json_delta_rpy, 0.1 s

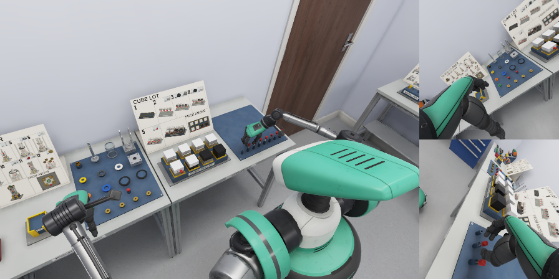R 547 -228 70, 12 -3 -99, 26 97 0, 25, tips 15 26 124, 24 67 126, 6 67 125, -10 40 66, -22 39 59. L 369 565 332, -1 0 -100, -100 1 1, 96, tips 15 12 123, 21 -106 124, 4 -106 125, -13 -107 122, -28 -104 102. Base. Camera -69 468 1017, 57 -39 -72, -52 -85 6

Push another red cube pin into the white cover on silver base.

{"right": {"position": {"x": 0.2, "y": -0.1, "z": -0.9}}}
